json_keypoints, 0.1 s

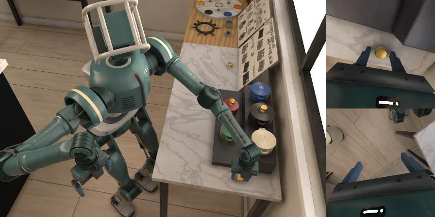R 275 -381 325, 0 0 -100, 0 100 0, 110. L 623 120 22, 0 0 -100, 86 50 0, 54. Base. Camera 737 -598 1216, -41 52 -75, 78 63 1
{"right": {"points": [275.0, -381.0, 444.7, 274.9, -446.0, 324.6, 275.0, -316.0, 324.7]}, "left": {"points": [623.2, 119.5, 141.8, 654.9, 138.3, 21.7, 590.8, 100.9, 21.9]}, "base": [0.0, 0.0, 0.000]}

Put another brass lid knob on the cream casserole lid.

{"left": {"points": [623.3, 119.7, 141.9, 639.1, 129.2, 21.9, 606.8, 110.4, 22.0]}, "base": [-0.1, -0.2, 0.000]}
